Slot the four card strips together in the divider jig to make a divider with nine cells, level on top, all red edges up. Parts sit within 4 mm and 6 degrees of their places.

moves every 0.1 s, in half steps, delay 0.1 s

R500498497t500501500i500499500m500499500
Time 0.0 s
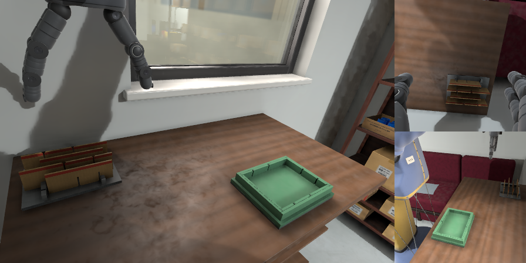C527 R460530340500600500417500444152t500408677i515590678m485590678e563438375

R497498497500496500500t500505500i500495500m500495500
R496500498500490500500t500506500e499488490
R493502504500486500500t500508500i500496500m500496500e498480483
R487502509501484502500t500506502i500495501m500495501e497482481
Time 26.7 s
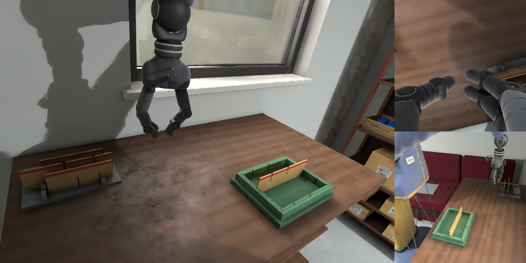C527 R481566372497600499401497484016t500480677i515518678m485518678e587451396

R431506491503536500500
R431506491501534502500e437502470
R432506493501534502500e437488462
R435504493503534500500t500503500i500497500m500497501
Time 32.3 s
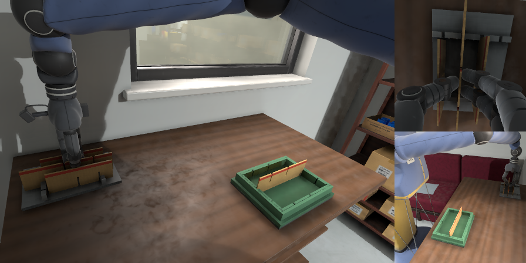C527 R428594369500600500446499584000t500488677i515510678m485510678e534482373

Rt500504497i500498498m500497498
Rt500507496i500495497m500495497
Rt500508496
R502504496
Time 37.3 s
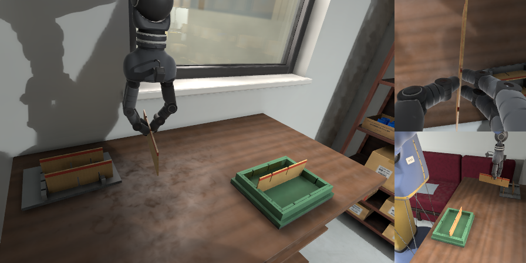C527 R482561367498600501409499459000t500489676i515510677m485510678e585433384

R577490494499464498500
R577490497499462498500e563478509
R575492495499462498500
R575494495499462498500
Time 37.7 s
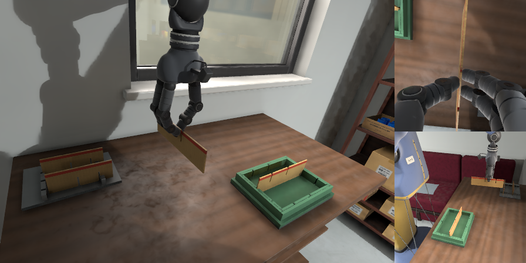C527 R499559366498600500424498435000t500489676i515510677m485510678e600429386

R578496495499462498500
R578496495500464500500e568486505
R578496495500464500500
R577498494500464497500
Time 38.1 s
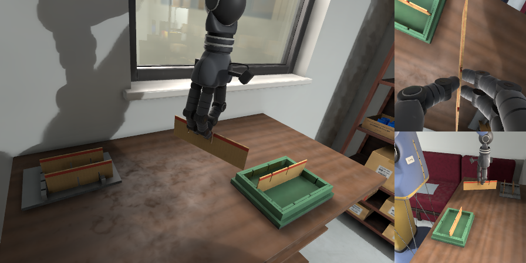C527 R516559366498600499445498416000t500489676i515510677m485510678e616425388

R575498495500464497500
R574500497499464498500e566496503
R574502497499466498500
R574502494500466500500
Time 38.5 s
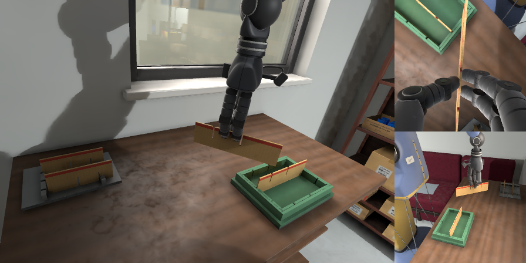C527 R533560365498600498470498405000t500489676i515510677m485510678e631424388

R573504495500466500500
R570506495500466497500
R568506496500468497500e567534522
R567506498499468498500
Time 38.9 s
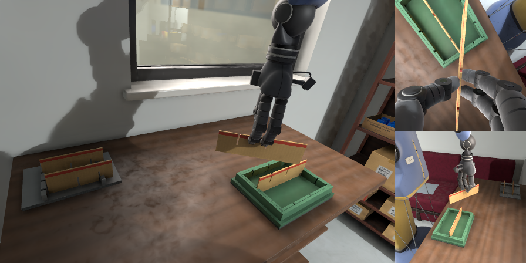C527 R549561365499600498495498400000t500489676i515510677m485510678e646428390

R567510498499468498500
R563512496502470499500e559530513
R557512495502472499500e561552524
R554516495499472498500
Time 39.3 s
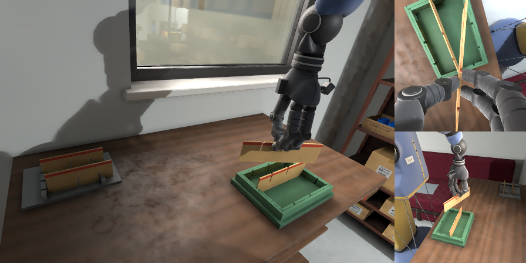C527 R561564365499600498516498401000t500489676i515510677m485510678e657432392

R551520498499472498500
R546518497502474499500
R543520497502476499500
R536524498502476499500i500496499m500494498
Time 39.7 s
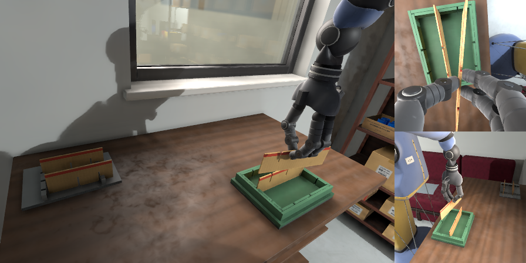C527 R573569365500600497538498408000t500489676i515510677m485510678e670442395

R531526499500476500500
R526528499500480500500
R518528500502484499500
R511526498500490497500
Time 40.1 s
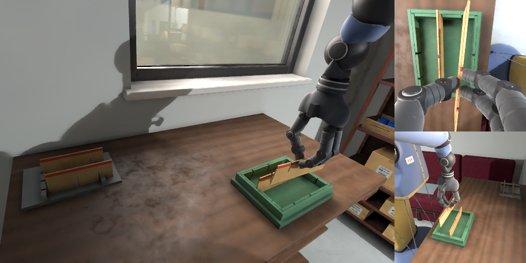C527 R579576365500600497552498415000t500489676i515510678m485509678e674447397

R506524498e509536516
R504522499e513544518
R504518499e512540516
R503514497
